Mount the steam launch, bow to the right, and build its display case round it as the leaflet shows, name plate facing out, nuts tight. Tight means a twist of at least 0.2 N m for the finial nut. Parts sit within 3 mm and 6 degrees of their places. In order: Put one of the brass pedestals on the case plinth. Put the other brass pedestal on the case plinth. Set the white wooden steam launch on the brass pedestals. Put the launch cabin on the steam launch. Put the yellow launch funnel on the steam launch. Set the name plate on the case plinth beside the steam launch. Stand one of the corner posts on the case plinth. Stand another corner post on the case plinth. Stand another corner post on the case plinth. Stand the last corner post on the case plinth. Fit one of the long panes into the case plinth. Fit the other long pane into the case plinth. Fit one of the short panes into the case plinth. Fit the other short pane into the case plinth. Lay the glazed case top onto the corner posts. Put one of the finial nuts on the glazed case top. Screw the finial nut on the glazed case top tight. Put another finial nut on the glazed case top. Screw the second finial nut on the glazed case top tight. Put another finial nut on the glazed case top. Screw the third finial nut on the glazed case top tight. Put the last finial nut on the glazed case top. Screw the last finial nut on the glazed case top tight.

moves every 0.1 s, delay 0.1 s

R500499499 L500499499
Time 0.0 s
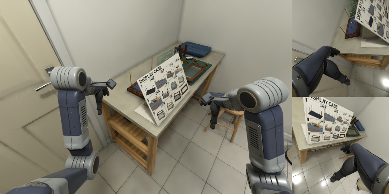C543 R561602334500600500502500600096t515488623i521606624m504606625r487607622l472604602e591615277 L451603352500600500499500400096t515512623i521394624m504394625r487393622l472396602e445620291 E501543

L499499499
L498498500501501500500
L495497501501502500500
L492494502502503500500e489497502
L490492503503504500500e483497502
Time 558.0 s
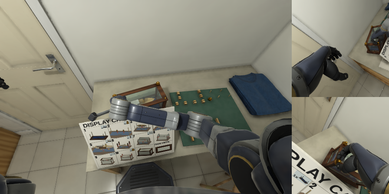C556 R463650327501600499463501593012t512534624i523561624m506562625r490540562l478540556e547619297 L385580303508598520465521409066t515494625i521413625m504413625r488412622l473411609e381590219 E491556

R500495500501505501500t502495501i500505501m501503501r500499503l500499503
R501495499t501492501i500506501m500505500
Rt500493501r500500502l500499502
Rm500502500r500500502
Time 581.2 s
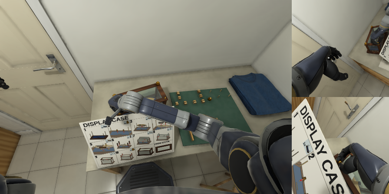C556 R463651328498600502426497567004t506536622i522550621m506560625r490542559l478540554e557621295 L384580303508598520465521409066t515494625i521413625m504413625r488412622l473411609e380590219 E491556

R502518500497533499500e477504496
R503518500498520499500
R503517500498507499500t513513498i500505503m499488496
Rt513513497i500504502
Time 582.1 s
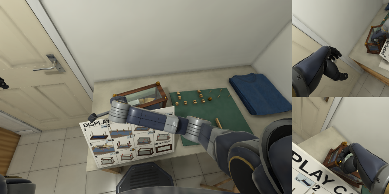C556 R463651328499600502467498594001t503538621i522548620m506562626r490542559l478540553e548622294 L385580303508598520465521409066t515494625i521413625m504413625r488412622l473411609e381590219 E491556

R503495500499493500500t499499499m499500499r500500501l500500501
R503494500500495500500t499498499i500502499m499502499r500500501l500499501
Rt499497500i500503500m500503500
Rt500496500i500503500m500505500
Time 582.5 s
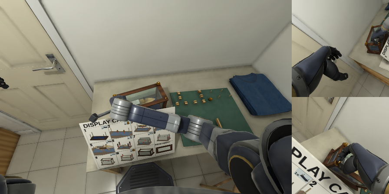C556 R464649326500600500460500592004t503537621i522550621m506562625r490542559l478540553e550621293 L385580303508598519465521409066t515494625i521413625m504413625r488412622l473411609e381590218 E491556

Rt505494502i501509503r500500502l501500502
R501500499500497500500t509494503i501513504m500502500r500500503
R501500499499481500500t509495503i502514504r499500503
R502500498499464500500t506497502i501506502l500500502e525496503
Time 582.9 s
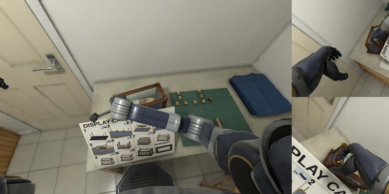C556 R464649327500600500459500591016t506531622i523558623m506567625r490542560l478540555e550621294 L385580302508598520465521409066t515494625i521413625m504413625r488412622l473411609e381590218 E491556

R503499499500456501500t504499501r500500502
R503499499500455501500t502499500r500500502l500500502
R502499499500455501500l500500502
R501499500500455500500r500499501
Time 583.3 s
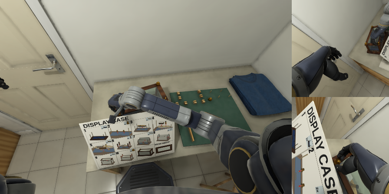C556 R464649326501600500413501550025t514527624i524567626m506567625r490542564l478540557e560618297 L385580302508598520465521409066t515494625i521413625m504413625r488412622l473411609e381590218 E491556

R502500500500455500500r500499501
R502500500499458501500t501504500i500495500m501496500r500499502l501499501
R501500500499475502500i500494500m501495500r500499501
R500500499500491501500t500504500i500494500m500495500
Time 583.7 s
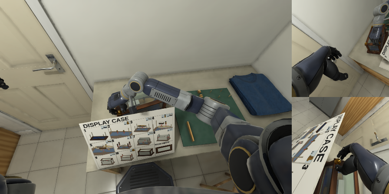C556 R465650326501600500401501485023t515528624i524565626m506566625r490541565l478539559e562609307 L385580302508598519465521409066t515494625i521413625m504413625r488412622l473411609e381590218 E491556

Rt500504500i500496500m500495500e500497503
Rm500496500
Rt500504500m500499499
Rt501505498i499496498m500495497r500500499l500500499
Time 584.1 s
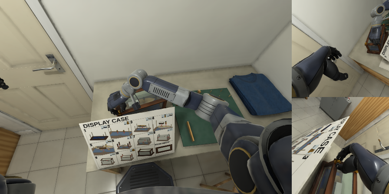C556 R464649326500600500403500477012t515533624i524559626m507562626r490540566l479539560e561607309 L385580302508598520465521409066t515494625i521413625m504413625r488412622l473411609e381590218 E491556

Rt501512495i499492497m499492496r500500497l500500497
R502500499t501512495l501500497
R502504499t502517493i498491497m499489495r500500497l501501497
R501508500500501500500t502518493m500487494r500500497l501501497
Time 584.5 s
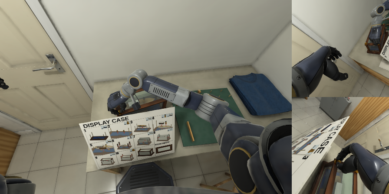C556 R464650326500600500403500477007t516536623i523554624m506562626r490540563l479539557e561607308 L385580302508598519465521409066t515494625i521413625m504413625r488412622l473411609e381590218 E491556

R501511500500503500500t502522491i498493497m500485493
R501515500500506500500t502525489i498492497m499484492r500500497l500500498
R501518500500509499500t503528487i498490495m499483492l500500498
R501520501499512498500r500501497l500500498
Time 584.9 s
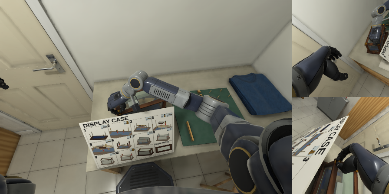C556 R464650327498600500402498482005t515537622i522552623m506561625r490540560l479540554e561609308 L384580303508598520465521409066t515494625i521413625m504413625r488412622l473411609e380590219 E491556

R501521501499520498500l500501498
R501521501499529498500
R501520501498533497500r500501499l500501499
R501520502498534497500
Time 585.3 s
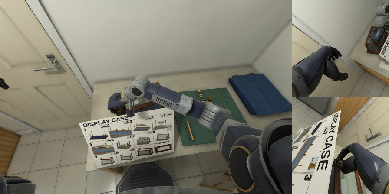C556 R463651327497600501401497512003t512537622i522548621m508562624r490541557l478541552e563614303 L384580303508598520465521409066t515494625i521413625m504413625r488412622l473411609e380591219 E491556

R501520503498534498500e490518479
R501519503498535498500i500499500r499501499l500501500e487515481
R501519503497535497500
R502519504497535497500
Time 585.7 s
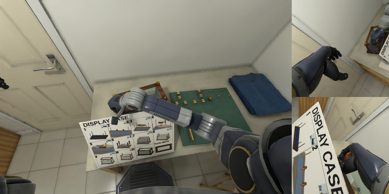C556 R463651327497600502419496559001t508537622i521543619m510563624r490542556l478541551e559620295 L384580303508598520465521409066t515494625i521413625m504413625r488412622l473411609e380590220 E491556

R503519504497535497500
R502519503497533498500
R502519502498521498500t510524490i500502501m496483494r500501500
hold
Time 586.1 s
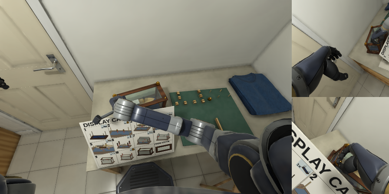C556 R463651328498600502458497591000t506537622i521542619m509563624r490542556l478542551e550623292 L384580303508598520465521409066t515494625i521413625m504413625r488412622l473411609e380590220 E491556

hold
Rt513526489i500499499
R505517502t513525490i500499500
R505512502t513519493i501503501m499486496
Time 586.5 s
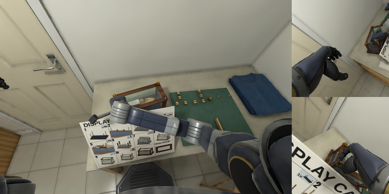C556 R462651328498600503463496593001t504537621i521544620m507562623r490543556l478542551e549623292 L385580303508598520465521409066t515494625i521413625m504413625r488412622l473411609e381590219 E491556

R505506502496500498500t509513497m499490498
R504500501497496499500t502505499i500501500m500496499e503497505
R503496501498494499500t497500500m500500499
R503495501499495500500t497498499i500501500m500502499
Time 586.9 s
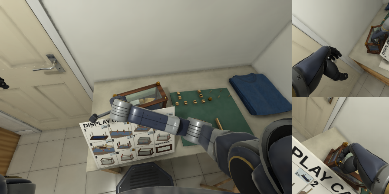C556 R463650327499600501461499592002t507536622i522545620m507563624r490543556l478542551e550622293 L385580303508598520465521409066t515494625i521413625m504413625r488412622l473411609e381590219 E491556

Rt498497499i500502500m500503499
Rt500496499i500504500m500505500
Rt505493502i502515504m500504501r500498503l501498502
R502500501500497500500t508494503i502521506m499501502r500499503l500499503
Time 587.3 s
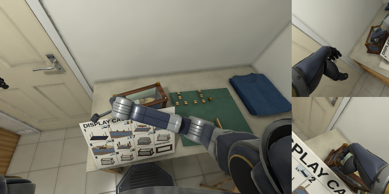C556 R464649326500600500456500590008t504533621i521547619m507566623r490543556l478542551e551622293 L385580303508598520465521409066t515494625i521413625m504413625r488412622l473411609e381590218 E491556

R502500501500479499500t508496502i502524506r500498506l500498505
R502500499500460500500i501510502r500499505
R502499499500451501500t503499500i501500500r500500504e527488513
R502498498500449501500i500497500r500500502l501500502
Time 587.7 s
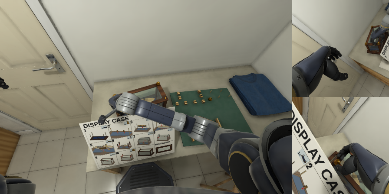C556 R464649326501600499437501577026t512527624i523569625m506567625r490541561l478540556e556621293 L385580303508598519465521409066t515494625i521413625m504413625r488412622l473411609e381590218 E491556

R502499499500449500500t501500501r500500502
R502500500500450501500l501500502
R502500500499450501500r500500502
R501499500499453501500t501504500i500496500m500496500l500500501
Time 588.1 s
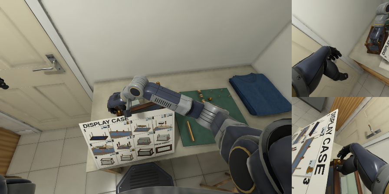C556 R464649326501600500400501502025t514527624i524567625m506567625r490541565l479539558e562612304 L385580302508598520465521409066t515494625i521413625m504413625r488412622l473411609e381590218 E491556

R500499499500470501500t501506500i500495500m500495500
Ri500495500m500495500
R502500499t500505500i500495500m500495500
R502500499t500504499i500498500m500498500
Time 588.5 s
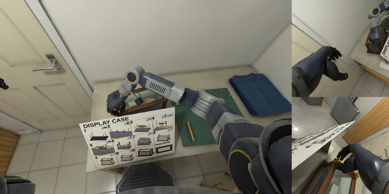C556 R464649326500600501409501458015t515532625i524562625m506562625r490541566l478539559e557605310 L385580302508598519465521409066t515494625i521413625m504413625r488412622l473411609e381590217 E491556

Rt501514495i499493497m500493497r500500498l501500499
R501501499t500504499i500497499m500498499r500500499l501500500
R500505499t501512496i499494498m500494497r500500498l500500498
R500508499t502522491i498491497m499490495r500500497l500500497
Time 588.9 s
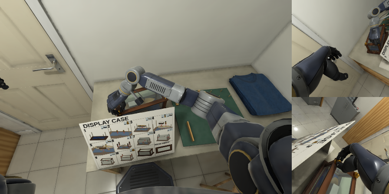C556 R464650326500600500409500458006t516537623i523557624m506559624r490541565l479539559e557606310 L385580302508598520465521409066t515494625i521413625m504413625r488412622l473411609e381590218 E491556

R501512499500503500500t503532484i498488495m499487493
R501515499500506500500m499488494r500500497l501501498
R501518499500508499500i498488496m500488495r500500497l501501498
R500520499500511498500l501501498
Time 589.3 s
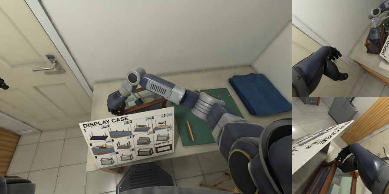C556 R464650327498600500407499462003t516537623i523554623m505556623r490541562l479540556e557607310 L384580303508598520465521409066t515494625i521413625m504413625r488412622l473411609e380591219 E491556

R500520499500520498500i497490496r500501497l500500498
R501521499499528498500t504530486m500490495l500500498e512517482
R501520499499532498500t505528487i498493497r500501497l500500498
R500520500499533498500t506527488i499494498m499490496l500501498
